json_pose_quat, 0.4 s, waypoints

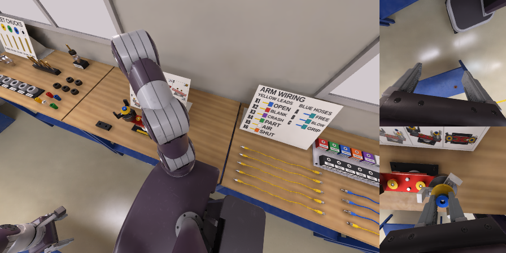R 286 -386 167, 0 0 -100, -97 -24 0, 27. L 398 195 146, 0 0 -100, -84 54 0, 89. Base. Head -69 61. Camera -35 -62 826, 17 -46 -87, -93 -36 0
{"right": {"position": [0.286, -0.386, 0.167], "rotation": [0.002, 0.786, -0.618, 0.001], "gripper": 0.027}, "left": {"position": [0.398, 0.195, 0.146], "rotation": [0.000, -0.481, 0.877, 0.000], "gripper": 0.089}, "base": [0.000, 0.000, 0.000], "head": [-1.207, 1.058]}

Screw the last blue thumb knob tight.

{"right": {"position": [0.284, -0.387, 0.167], "rotation": [0.002, 0.711, -0.703, 0.000], "gripper": 0.000}, "left": {"rotation": [0.000, -0.486, 0.874, -0.001]}}
